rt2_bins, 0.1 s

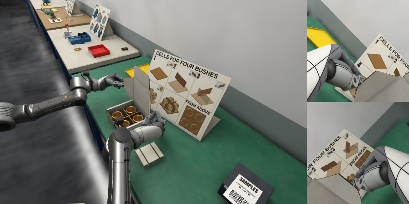R 618 -193 136, 80 57 -17, 58 -81 0, 0, tips 18 45 135, 18 57 136, 7 47 80, -11 44 71. L 684 60 136, 42 -89 -18, -90 -43 0, 0, tips 18 -48 133, 18 -57 136, 7 -47 76, -11 -44 67. Base. Camera 225 -533 624, 58 52 -63, 67 -74 0

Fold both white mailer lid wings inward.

0 123 135 128 128 128 128 255 128 128 128 128 128 128 128 128 128 128 128 128 121 124 128 128 128 128 254 128 128 128 128 128 128 128 128 128 128 128 127 128 128 128
